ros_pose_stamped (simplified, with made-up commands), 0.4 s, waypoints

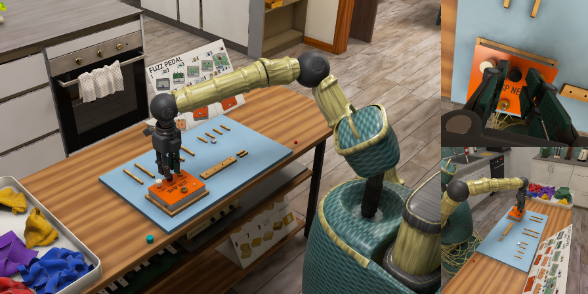R 636 250 115, 0 0 -100, 4 -100 0, 28. Base. Camera -418 999 1080, 60 -56 -57, -68 -73 0
pose: {position: {x: 0.6363, y: 0.2496, z: 0.1153}, orientation: {x: 1.000, y: 0.018, z: -0.001, w: 0.000}}
gripper: {position: 0.0277}
base: {forward: 0.0000, left: 0.0000, turn_left: 0.000}

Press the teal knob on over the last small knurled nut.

pose: {position: {x: 0.6196, y: 0.2747, z: 0.1289}, orientation: {x: 1.000, y: 0.018, z: -0.001, w: 0.001}}
gripper: {position: 0.0357}
